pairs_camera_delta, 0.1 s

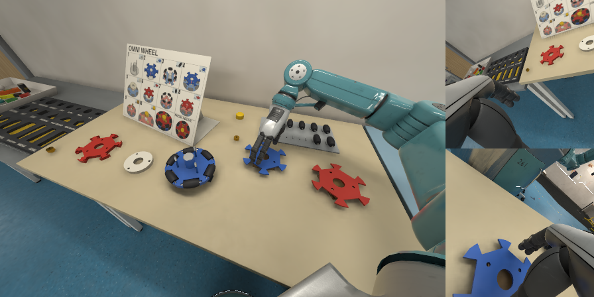R 140 6 476, -2 73 68, -68 49 -54, 96, tips 15 -12 123, 23 104 125, 6 107 126. L -482 125 37, 0 72 70, 38 64 -66, 96, tips 15 12 123, 21 -106 124, 4 -106 125. Base. Head -23 44. Camera 383, 0 -72 -70

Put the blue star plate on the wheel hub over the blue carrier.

R: position x=+0 y=+13 z=+13 thumb thumb_x=+0 thumb_y=+0 thumb_z=+0 index index_x=+0 index_y=+2 index_z=+0 middle middle_x=+1 middle_y=+0 middle_z=+0 | base forward=+0 left=+0 turn_left=+0.0 | head pan=+0.2 tilt=+0.0
